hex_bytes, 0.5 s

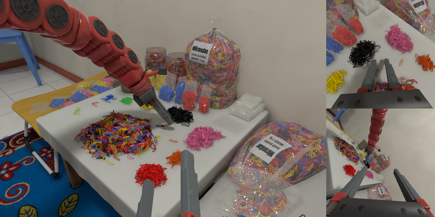R 3 260 245, 7 -7 100, 64 -76 -9, 80. L 14 400 619, 55 83 10, 17 0 -99, 24. Camera 440, 0 51 86, 100 1 0

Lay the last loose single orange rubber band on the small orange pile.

800800800800800800000840A8983C66D728AADB32
